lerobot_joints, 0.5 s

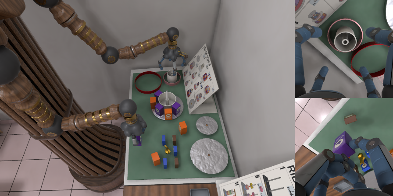R joints 22 -11 -25 121 -5 -111 -2, 446 -199 187, 0 0 -100, 100 4 0, 0, tips 0 20 149, 30 0 180, 0 -24 108, -31 -1 181. L joints -4 23 25 78 -10 -99 78, 686 381 149, 0 0 -100, 13 -99 0, 136, tips 0 78 178, 78 0 179, 0 -78 179, -78 0 179. Torso joints 607. Base. Camera 602 -698 1195, -8 60 -79, 100 0 -9
{"right_j1.pos": 22.1, "right_j2.pos": -10.9, "right_j3.pos": -24.9, "right_j4.pos": 121.4, "right_j5.pos": -4.9, "right_j6.pos": -111.0, "right_j7.pos": -1.6, "right_grip.pos": 0, "right_thumb_x.pos": 0.0, "right_thumb_y.pos": 20.2, "right_thumb_z.pos": 149.0, "right_index_x.pos": 30.0, "right_index_y.pos": 0.5, "right_index_z.pos": 180.4, "right_middle_x.pos": 0.0, "right_middle_y.pos": -23.7, "right_middle_z.pos": 107.8, "right_ring_x.pos": -31.2, "right_ring_y.pos": -1.0, "right_ring_z.pos": 180.5, "left_j1.pos": -4.1, "left_j2.pos": 23.3, "left_j3.pos": 24.6, "left_j4.pos": 77.9, "left_j5.pos": -9.8, "left_j6.pos": -99.0, "left_j7.pos": 77.5, "left_grip.pos": 70, "left_thumb_x.pos": 0.0, "left_thumb_y.pos": 77.9, "left_thumb_z.pos": 178.3, "left_index_x.pos": 77.7, "left_index_y.pos": -0.3, "left_index_z.pos": 179.1, "left_middle_x.pos": 0.3, "left_middle_y.pos": -77.9, "left_middle_z.pos": 179.0, "left_ring_x.pos": -78.4, "left_ring_y.pos": -0.2, "left_ring_z.pos": 178.8, "t1.pos": 607.0, "forward.pos": 0.0, "left.pos": 0.0, "turn_left.pos": 0.0}

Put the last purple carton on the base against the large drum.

{"right_j1.pos": 15.7, "right_j2.pos": 7.2, "right_j3.pos": -31.3, "right_j4.pos": 107.1, "right_j5.pos": 3.8, "right_j6.pos": -112.9, "right_j7.pos": 3.3, "right_grip.pos": 0, "right_thumb_x.pos": 0.0, "right_thumb_y.pos": 28.2, "right_thumb_z.pos": 139.6, "right_index_x.pos": 14.1, "right_index_y.pos": 1.4, "right_index_z.pos": 173.5, "right_middle_x.pos": 0.0, "right_middle_y.pos": -25.7, "right_middle_z.pos": 113.3, "right_ring_x.pos": -15.7, "right_ring_y.pos": -0.7, "right_ring_z.pos": 173.6, "left_j1.pos": -4.2, "left_j2.pos": 23.2, "left_j3.pos": 24.6, "left_j4.pos": 78.1, "left_j5.pos": -9.8, "left_j6.pos": -99.1, "left_j7.pos": 77.5, "left_grip.pos": 70, "left_thumb_x.pos": 0.0, "left_thumb_y.pos": 77.9, "left_thumb_z.pos": 178.3, "left_index_x.pos": 78.0, "left_index_y.pos": -0.3, "left_index_z.pos": 179.1, "left_middle_x.pos": 0.3, "left_middle_y.pos": -78.2, "left_middle_z.pos": 179.0, "left_ring_x.pos": -78.1, "left_ring_y.pos": -0.2, "left_ring_z.pos": 178.8, "t1.pos": 607.1, "forward.pos": 0.1, "left.pos": 0.1, "turn_left.pos": 0.0}
